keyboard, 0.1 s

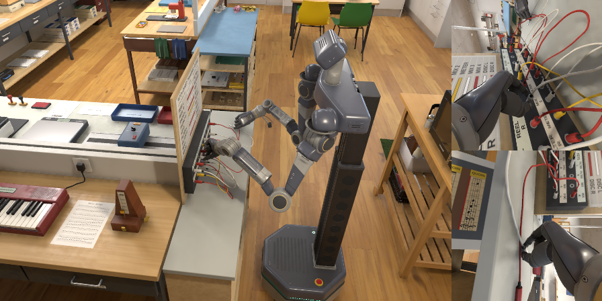R 58 1210 1810, -60 69 40, -65 -12 -75, 1, tips 11 36 124, 16 58 125, 6 45 63, -10 43 56, -22 42 51. L -102 1050 1318, -69 72 10, -13 0 -99, 0, tips 15 -36 123, 16 -58 125, 7 -44 67, -10 -40 60, -21 -40 54. Base. Camera 1222, 0 61 79, 100 1 0

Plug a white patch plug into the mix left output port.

R> x1 L> a3 w1
